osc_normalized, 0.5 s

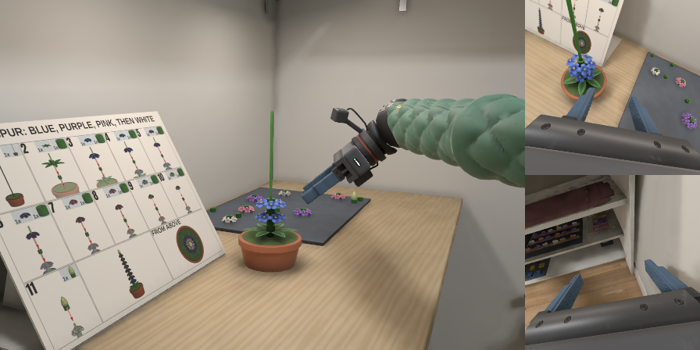R 455 -242 565, 84 0 -54, 0 -100 0, 110. L 852 307 879, 72 27 -64, 36 -93 0, 62. Base. Camera 493 1173 1082, 46 -87 -18, -88 -47 1

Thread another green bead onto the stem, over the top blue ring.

[-0.002, 0.001, 0.003, 0.000, 0.000, 0.000, -1.00, 0.618, -0.106, -0.054, -0.003, 0.005, -0.079, 0.50, 0.000, 0.000, 0.000]
